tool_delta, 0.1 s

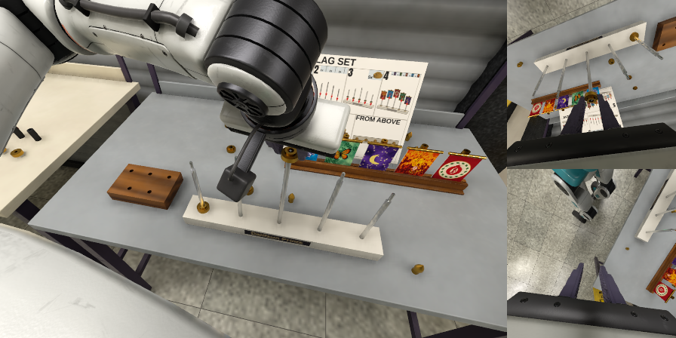R 425 219 -23, 0 100 0, -8 0 100, 38. L 63 274 293, 22 82 53, -93 0 38, 30. Base. Head 25 48. Camera 558, 0 74 67, 100 0 0

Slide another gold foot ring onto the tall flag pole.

R500500500 L503500504500500500470 B500500500 E499500
